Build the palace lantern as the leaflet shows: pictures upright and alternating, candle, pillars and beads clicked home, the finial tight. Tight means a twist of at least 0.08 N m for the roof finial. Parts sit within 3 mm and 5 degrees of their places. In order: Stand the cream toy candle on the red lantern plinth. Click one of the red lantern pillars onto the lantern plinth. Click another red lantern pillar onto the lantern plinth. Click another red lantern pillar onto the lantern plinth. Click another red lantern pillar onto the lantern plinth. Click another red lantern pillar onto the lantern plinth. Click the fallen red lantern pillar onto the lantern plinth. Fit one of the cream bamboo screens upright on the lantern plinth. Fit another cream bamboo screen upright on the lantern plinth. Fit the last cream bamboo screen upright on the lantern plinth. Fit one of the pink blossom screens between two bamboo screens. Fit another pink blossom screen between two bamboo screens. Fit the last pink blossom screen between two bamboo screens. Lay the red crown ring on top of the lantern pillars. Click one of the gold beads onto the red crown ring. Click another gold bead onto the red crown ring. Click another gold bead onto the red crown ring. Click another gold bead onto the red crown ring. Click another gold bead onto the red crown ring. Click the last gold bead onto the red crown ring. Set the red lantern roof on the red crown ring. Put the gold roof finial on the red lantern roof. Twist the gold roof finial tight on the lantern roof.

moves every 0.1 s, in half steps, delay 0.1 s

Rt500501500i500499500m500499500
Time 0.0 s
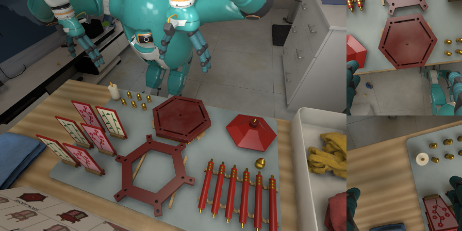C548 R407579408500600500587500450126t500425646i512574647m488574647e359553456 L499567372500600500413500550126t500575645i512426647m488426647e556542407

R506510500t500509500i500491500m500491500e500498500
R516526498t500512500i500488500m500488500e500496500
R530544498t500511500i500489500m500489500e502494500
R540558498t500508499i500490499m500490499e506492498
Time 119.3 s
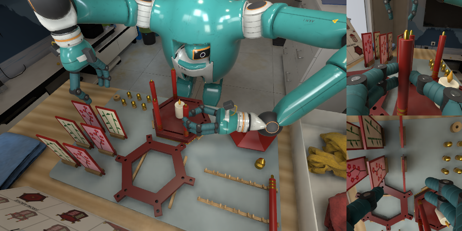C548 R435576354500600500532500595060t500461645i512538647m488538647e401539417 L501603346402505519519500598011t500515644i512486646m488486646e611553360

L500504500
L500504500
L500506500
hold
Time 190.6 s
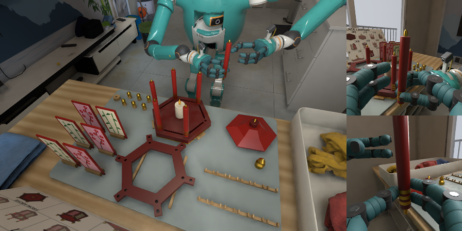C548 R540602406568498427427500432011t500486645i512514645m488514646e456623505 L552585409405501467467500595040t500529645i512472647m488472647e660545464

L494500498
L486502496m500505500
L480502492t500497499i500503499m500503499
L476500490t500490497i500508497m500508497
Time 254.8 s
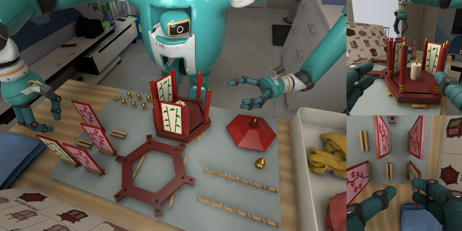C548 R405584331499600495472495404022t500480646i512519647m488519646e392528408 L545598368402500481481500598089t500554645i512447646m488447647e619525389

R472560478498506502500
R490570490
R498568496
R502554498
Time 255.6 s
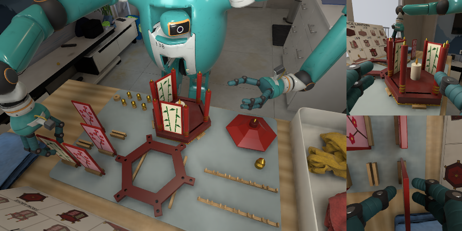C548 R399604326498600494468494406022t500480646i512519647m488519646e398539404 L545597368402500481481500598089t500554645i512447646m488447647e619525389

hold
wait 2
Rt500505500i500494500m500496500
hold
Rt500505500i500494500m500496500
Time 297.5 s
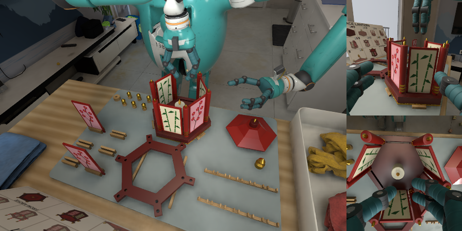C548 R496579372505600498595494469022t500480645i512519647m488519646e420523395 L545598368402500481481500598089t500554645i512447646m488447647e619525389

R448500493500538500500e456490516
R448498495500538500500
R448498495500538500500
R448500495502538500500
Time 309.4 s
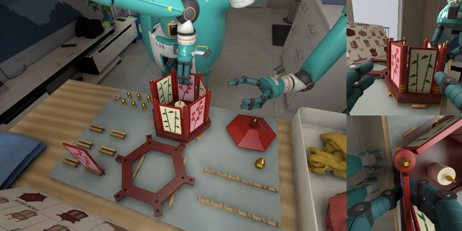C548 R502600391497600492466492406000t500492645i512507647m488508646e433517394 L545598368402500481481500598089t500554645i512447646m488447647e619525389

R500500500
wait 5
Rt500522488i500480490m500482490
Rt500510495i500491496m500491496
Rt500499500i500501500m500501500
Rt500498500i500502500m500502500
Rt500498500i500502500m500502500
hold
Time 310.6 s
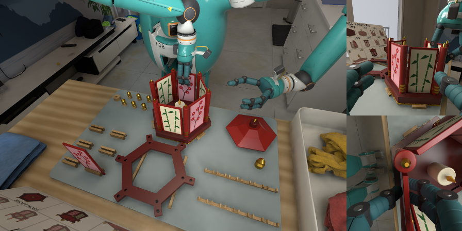C548 R502600391497600492466492406004t500489645i512510647m488510646e433517394 L545598368402500481481500598089t500554645i512447646m488447647e619525389

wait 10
Rt500495500i500507500m500506500
Rt500492500i500509500m500509500
Rm500507500
hold
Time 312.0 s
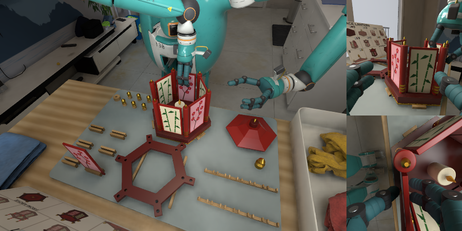C548 R502600391497600492466492406016t500483645i512516647m488516646e433517394 L545598368402500481481500598089t500554645i512447646m488447647e619525389

Rt500498500m500502500
hold
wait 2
R500494500
R500474498
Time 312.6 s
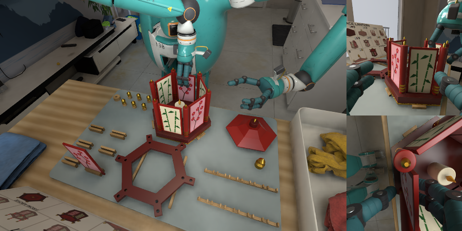C548 R502600391497600492466492406022t500480645i512519647m488519646e433517394 L545598368402500481481500598089t500554645i512447646m488447647e619525389

R500452498
R500430500
R494420496
R478430482
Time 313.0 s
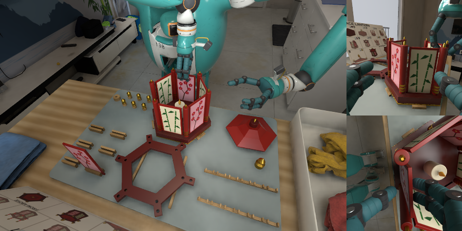C548 R502588391497600492466491406022t500480645i512519647m488519646e431510396 L545598368402500481481500598089t500554645i512447646m488447647e619525389

R462454466
R443478449
R429494435
R423500431e442508515
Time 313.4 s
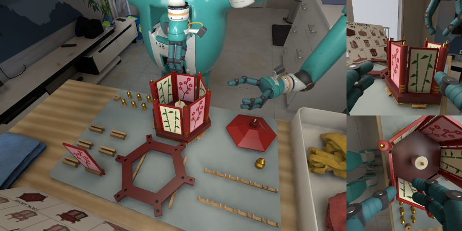C548 R492580382497600492466492406022t500480645i512519647m488519646e419509399 L545598368402500481481500598089t500554645i512447646m488447647e619525389

R423500431
R425498431
R427498431502498500500
R425496429
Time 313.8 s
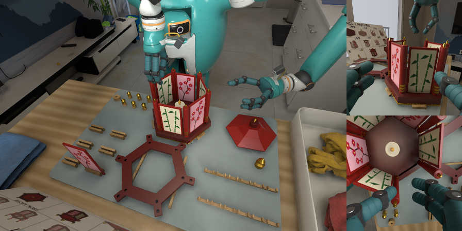C548 R478579369497600493466492406022t500480645i512519647m488519646e411511401 L545598368402500481481500598089t500554645i512447646m488447647e619525389

R423498429
R423500431e476510510
R425502433
R425504431
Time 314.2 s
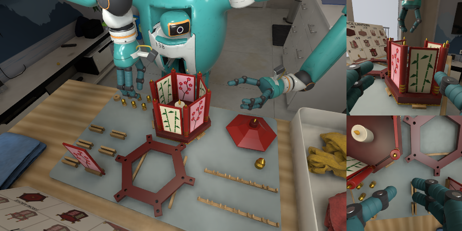C548 R462579354498600494467493406022t500480645i512519647m488519646e404514403 L545598368402500481481500598089t500554645i512447646m488447647e619525389

R423510431500500500500
R423512429
R425512431
R427512431e518518486
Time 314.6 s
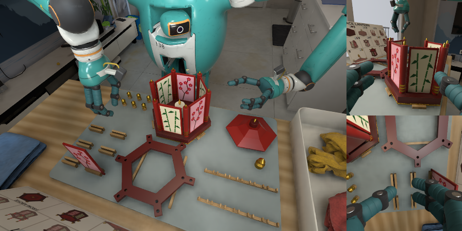C548 R443581337498600494467494406022t500480645i512519647m488519646e403520402 L545598368402500481481500598089t500554645i512447646m488447647e619525389

R429512433
R431510433
R437514439500500500500
R456534456
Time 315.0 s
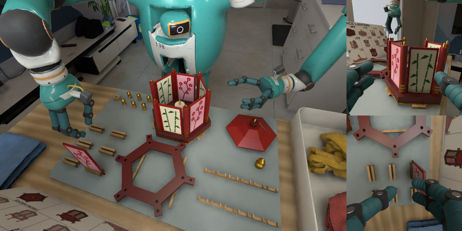C548 R430583324498600494467494406022t500480645i512519647m488519646e408524399 L545598368402500481481500598089t500554645i512447646m488447647e619525389

R474554474
R488566488
R496568496
R500558498
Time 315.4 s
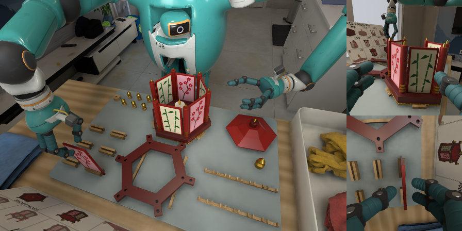C548 R423595318498600495467494406022t500480645i512519647m488519646e416534395 L545598368402500481481500598089t500554645i512447646m488447647e619525389

R500540498
R500524500
R500514502
hold
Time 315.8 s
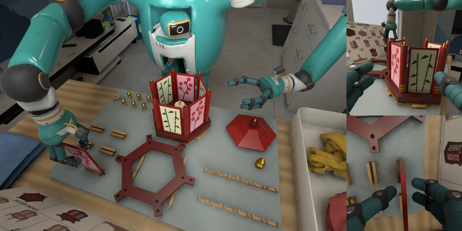C548 R423603318498600494467494406022t500480645i512519647m488519646e416538395 L545598368402500481481500598089t500554645i512447646m488447647e619525389

hold
hold
Rt500504500i500495499m500497500
Ri500494499m500496500
Rt500504500
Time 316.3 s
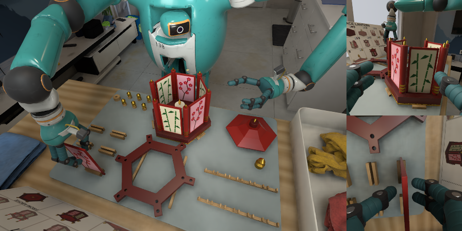C548 R423604318498600494467494406020t500481645i512518647m488519646e416538395 L545598368402500481481500598089t500554645i512447646m488447647e619525389

Rt500504500i500495500m500496500
Rt500504500i500496500m500496500
Rt500504500i500496500m500496500
Rt500504500i500495500m500496500
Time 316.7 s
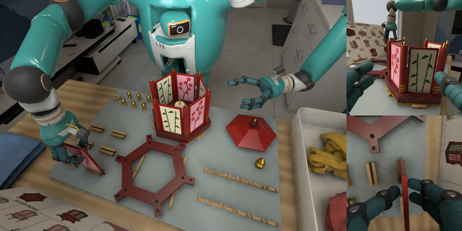C548 R423604318498600494467494406008t500487645i512511646m488513646e416538395 L545598368402500481481500598089t500554645i512447646m488447647e619525389

Rt500504500m500496500
Rt500504500i500495500m500496500
Rt500499500i500501500m500496500
Rm500498500
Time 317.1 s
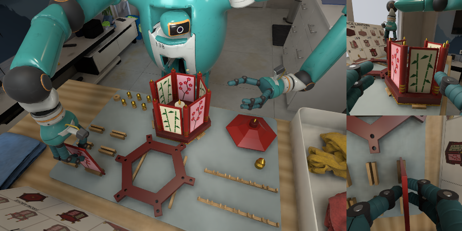C548 R423603318498600494467494406003t500489646i512509647m488509647e416538395 L545598368402500481481500598089t500554645i512447646m488447647e619525389

Rt500511495i500491496m500494497
Rt500522489i500483492m500487493
Rt500528484i500478489m500481490
Rt500526485
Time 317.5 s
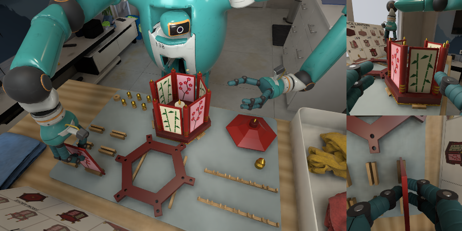C548 R423604318498600494467494406000t500492645i512508646m488508646e416538395 L545598368402500481481500598089t500554645i512447646m488447647e619525389

Rt500525485
hold
R500498500
R500490500
R500478500
R500462502e494470502
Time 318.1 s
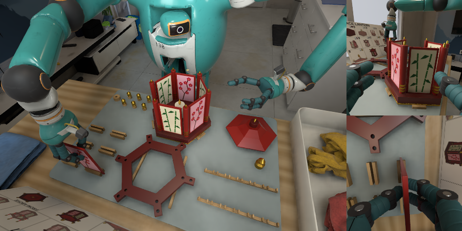C548 R423601318498600494467494406000t500492645i512508646m488508646e416537395 L545598368402500481481500598089t500554645i512447646m488447647e619525389

R502448506
R506430516
R510416528
R512408534
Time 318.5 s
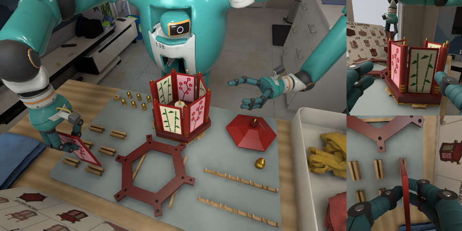C548 R424587321498600494467494406000t500492645i512508646m488508646e410527398 L545598368402500481481500598089t500554645i512447646m488447647e619525389

R512406536
R512410536
R516416536502502500500e484446522
R526434536502514500500
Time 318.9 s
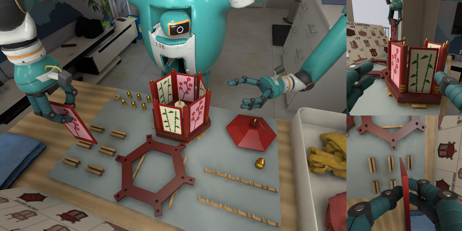C548 R427568329498600494467494406000t500492645i512508646m488508646e404515403 L545598368402500481481500598089t500554645i512447646m488447647e619525389

R538452538500526500500
R546464540500534500500
R550470539500536500500
R552474539500536500500
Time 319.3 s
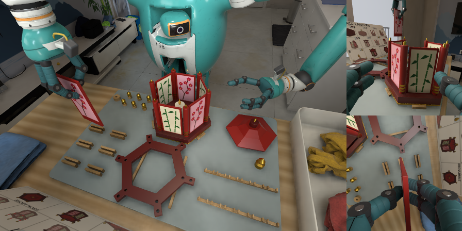C548 R435560336496600494449493414000t500492645i512508646m488508646e403510406 L545598368402500481481500598089t500554645i512447646m488447647e619525389

R552474539500536500500
R552474539500536498500e510468508
R554476541500536498500
R554484543500536500500
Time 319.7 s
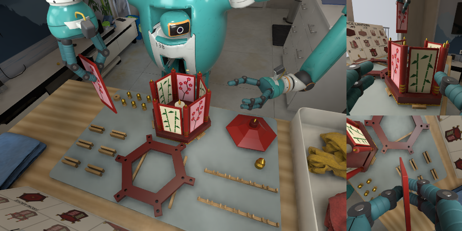C548 R447554346495600495426493433000t500492645i512508646m488508646e405502408 L545598368402500481481500598089t500554645i512447646m488447647e619525389

R558494545500536500500
R560500547500536500500
R564502547500536498500
R564502545500536498500
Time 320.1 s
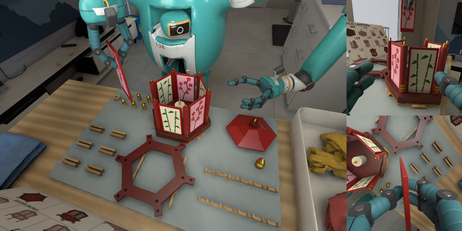C548 R460553356494600496411493455000t500492645i512508646m488508646e408498408 L545598368402500481481500598089t500554645i512447646m488447647e619525389

R562504545500538500500t500524486m500481490e530476500
R556506545500536500500
R548506539500530500500
R530512524500518500500
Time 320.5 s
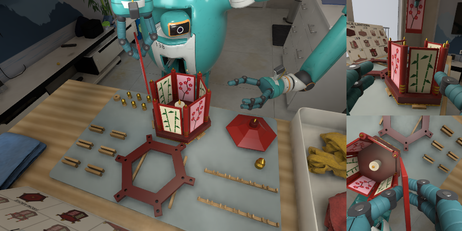C548 R473554366493600497403492479000t500492645i512507646m488508646e414494408 L545598368402500481481500598089t500554645i512447646m488447647e619525389

R514514510
R502512502
R498508500
hold
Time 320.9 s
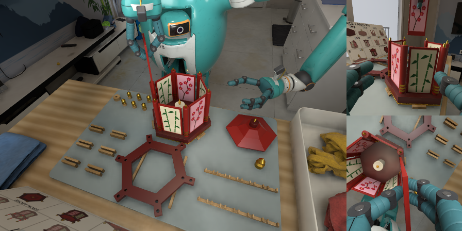C548 R474556367493600497402492482000t500492645i512507646m488508646e415494407 L545598368402500481481500598089t500554645i512447646m488447647e619525389

hold
hold
R498504498502500498500
R496512496
R496532498502502498500
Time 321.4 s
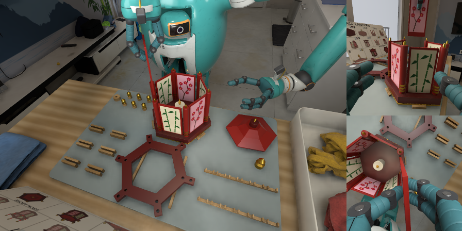C548 R474557367493600498402493482000t500492645i512507646m488508646e414495407 L545598368402500481481500598089t500554645i512447646m488447647e619525389

R496552498
R498568498
R500574500
R500576502e500530486
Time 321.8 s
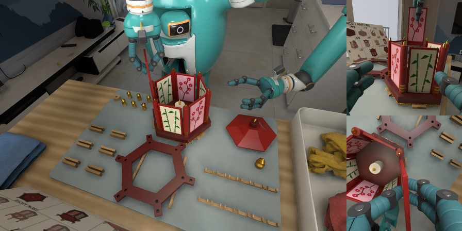C548 R473569366494600499402494483000t500492645i512507646m488508646e413500405 L545598368402500481481500598089t500554645i512447646m488447647e619525389

R500576502
R500576500
R500574500
R500556500
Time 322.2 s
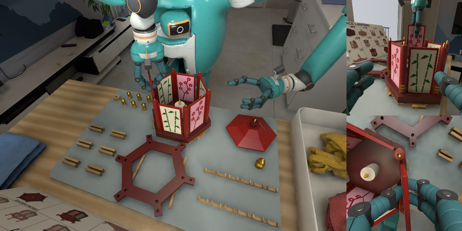C548 R473586367494600499402494483000t500492645i512507646m488508646e413507402 L545598368402500481481500598089t500554645i512447646m488447647e619525389

R498540500
R500528500
R500520500
R500514498
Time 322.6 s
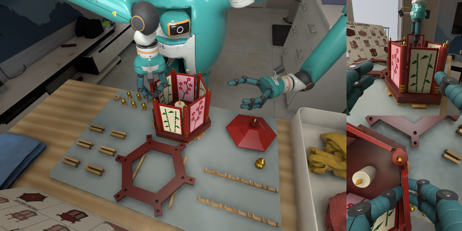C548 R473594367494600499402494483000t500492645i512507646m488508646e413513399 L545598368402500481481500598089t500554645i512447646m488447647e619525389

R500508498i500478489
hold
hold
hold
hold
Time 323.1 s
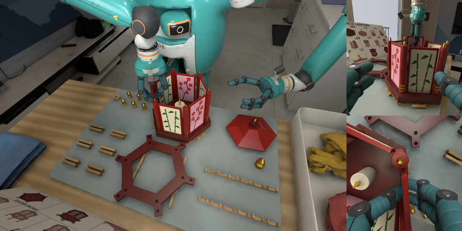C548 R473595366494600499402494483000t500492645i512507646m488508646e413514399 L545598368402500481481500598089t500554645i512447646m488447647e619525389

hold
R502500502
R502500504
R502502504
R502502500
R502504500500500502500
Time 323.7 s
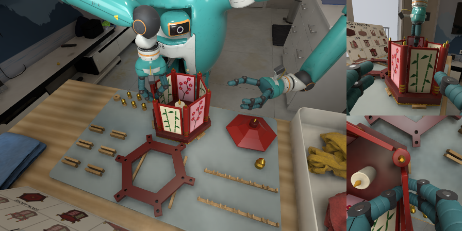C548 R474596367494600498402494483000t500492645i512507646m488508646e413514399 L545598368402500481481500598089t500554645i512447646m488447647e619525389

R500504500
R500504500
R500506500
R500508500
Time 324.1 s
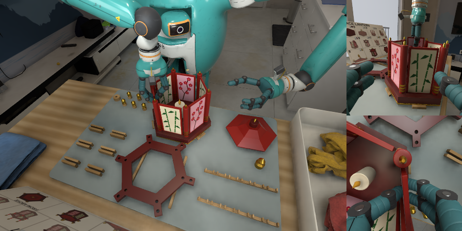C548 R474597367493600498402493483000t500492645i512507646m488508646e414514399 L545598368402500481481500598089t500554645i512447646m488447647e619525389

R500508500e502498500
R500508500
R500508500
R500510500t500523487i500478488m500480490
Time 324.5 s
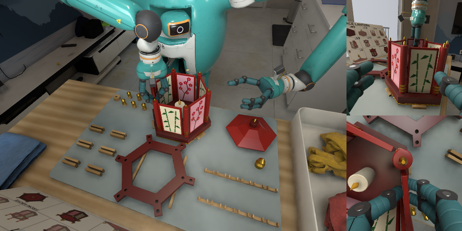C548 R474599367493600498402493483000t500492645i512507646m488508646e415515399 L545598368402500481481500598089t500554645i512447646m488447647e619525389

R500508500
R500506500
R500504500
R500504500
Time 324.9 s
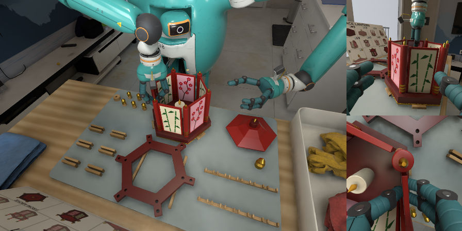C548 R474600367493600498402493483000t500492645i512507646m488508646e415516398 L545598368402500481481500598089t500554645i512447646m488447647e619525389

hold
R500502500
R500500500
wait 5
Rt500514493i500486493m500488494
Rt500503499i500497499m500498499
Rt500499500i500501500m500501500
Rt500498500i500502500m500502500
hold
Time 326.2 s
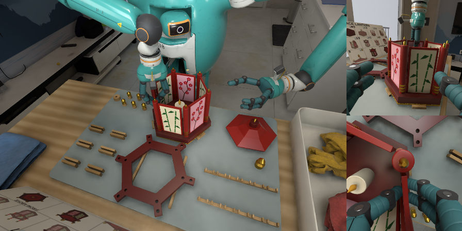C548 R474600367493600498402493483002t500490645i512509647m488510646e415516398 L545598368402500481481500598089t500554645i512447646m488447647e619525389

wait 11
Rt500494500i500507500m500506500
Rt500485500i500516500m500515500
hold
Rt500490500
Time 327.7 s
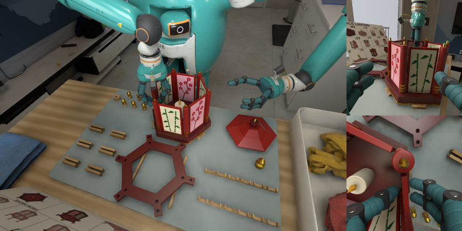C548 R474600367493600498402493483027t500477645i512521647m488521646e415516398 L545598368402500481481500598089t500554645i512447646m488447647e619525389

hold
Rm500502500
hold
hold
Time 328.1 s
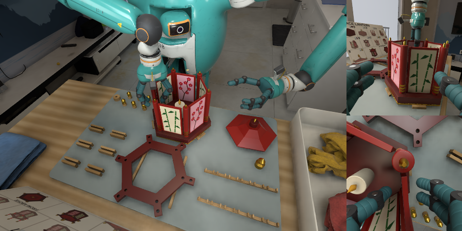C548 R474600367493600498402493483035t500473645i512526647m488525646e415516398 L545598368402500481481500598089t500554645i512447646m488447647e619525389

R500492500
R500472500
R500450500
R500428500
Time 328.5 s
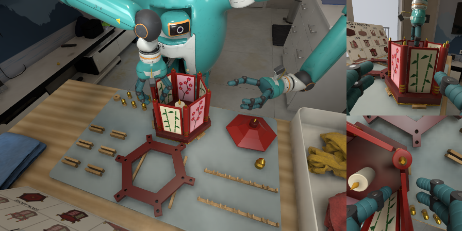C548 R474596367493600498402493483036t500473645i512526647m488526646e414515399 L545598368402500481481500598089t500554645i512447646m488447647e619525389

R498418498500502500500
R496424494500504500500
R492444484500512498500
R486472470500524498500
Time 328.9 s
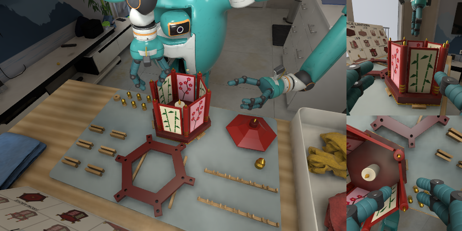C548 R473579365494600498401494487036t500473645i512526647m488526646e413506402 L545598368402500481481500598089t500554645i512447646m488447647e619525389

R482492460500532498500e504496500
R480500454500536498500
R478502452500536498500
R476504454498536498500
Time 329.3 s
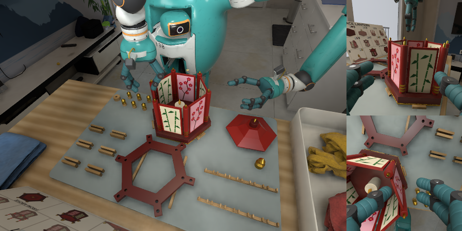C548 R469578357495600500401495509036t500473645i512526647m488526646e413506402 L545598368402500481481500598089t500554645i512447646m488447647e619525389

R476504454498536498500
R476508454498536498500
R476520454500536498500
R478540456500536498500
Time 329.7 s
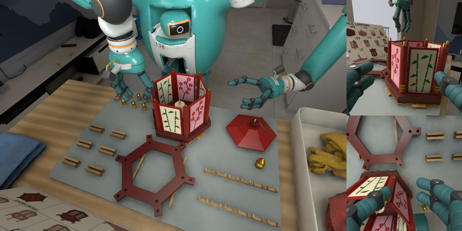C548 R463580346497600500408497539036t500473645i512526647m488526646e415510400 L545598368402500481481500598089t500554645i512447646m488447647e619525389

R478558456498536498500
R476568454498536498500
R476570454498536498500e518544484
R478572454498536498500
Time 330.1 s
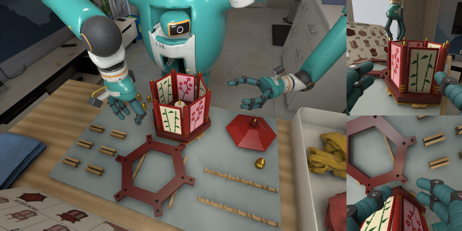C548 R459592338499600501420498559036t500473645i512526647m488526646e417518397 L545598368402500481481500598089t500554645i512447646m488447647e619525389

R480572458498532498500
R486570470498522500500
R490568482498514500500
R496566492
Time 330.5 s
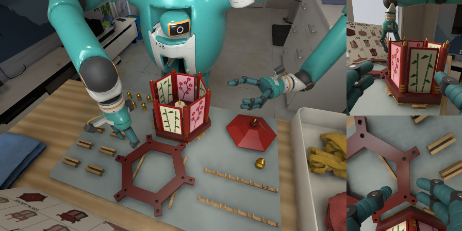C548 R455608330500600501433499575036t500473645i512526647m488526646e422529394 L545598368402500481481500598089t500554645i512447646m488447647e619525389

R500564498
R500556500
R500544502
R500528500
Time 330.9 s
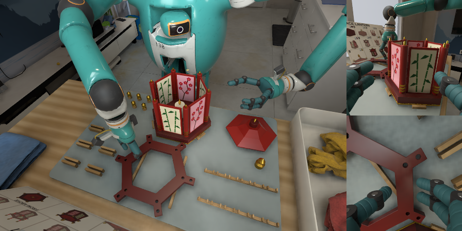C548 R455621329500600500435500576036t500473645i512526647m488526646e424539393 L545598368402500481481500598089t500554645i512447646m488447647e619525389

R500516500
hold
hold
hold
R500502500
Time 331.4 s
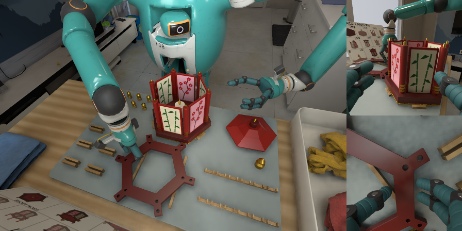C548 R455623329500600500435500576036t500473645i512526647m488526646e424541393 L545598368402500481481500598089t500554645i512447646m488447647e619525389

R498506500e502496500
R498508502
R500508500
R500512500
